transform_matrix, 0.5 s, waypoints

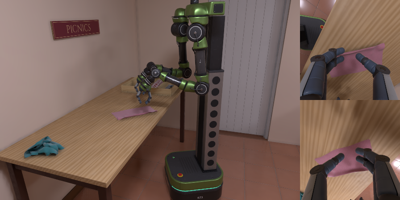R 440 -120 132, 14 0 -99, -99 2 -14, 27, tips 0 -23 145, 12 21 147, -12 22 147. L 439 113 132, 14 0 -99, 99 5 14, 27, tips 0 23 145, 12 -21 147, -12 -21 146. Base. Camera 557 1714 726, -10 -93 -34, -99 12 -3
right matrix: -0.023 -0.990 0.140 0.440 -1.000 0.023 -0.001 -0.120 -0.003 -0.140 -0.990 0.132; gripper: 0.027; thumb: 0.000 -0.023 0.145; index: 0.012 0.021 0.147; middle: -0.012 0.022 0.147
left matrix: -0.045 0.989 0.143 0.439 0.999 0.045 0.001 0.113 -0.005 0.143 -0.990 0.132; gripper: 0.027; thumb: 0.000 0.023 0.145; index: 0.012 -0.021 0.147; middle: -0.012 -0.021 0.146
base: 0.000 0.000 0.000

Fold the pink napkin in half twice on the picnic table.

right matrix: -0.022 -0.990 0.139 0.441 -1.000 0.022 -0.001 -0.119 -0.002 -0.139 -0.990 0.132; middle: -0.012 0.022 0.146
left matrix: -0.045 0.989 0.141 0.439 0.999 0.045 0.001 0.113 -0.006 0.141 -0.990 0.132; index: 0.012 -0.022 0.146; middle: -0.012 -0.022 0.146
base: 0.006 -0.103 0.207
